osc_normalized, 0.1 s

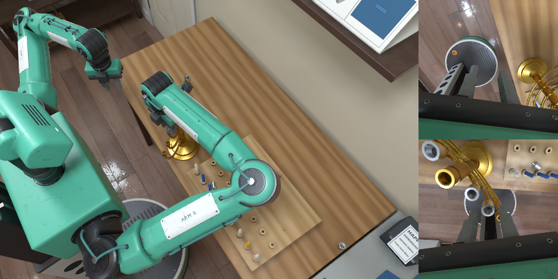R 398 26 284, -1 0 -100, 19 -98 0, 34. L 326 290 282, 0 0 -100, 83 -56 0, 34. Base. Camera 226 -487 1146, 26 40 -88, 81 -58 -3

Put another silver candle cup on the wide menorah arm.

[0.034, -0.067, 0.049, -0.008, 0.009, -0.028, 0.32, 0.000, 0.000, 0.000, 0.000, 0.000, 0.000, 0.39, 0.000, 0.000, 0.000]
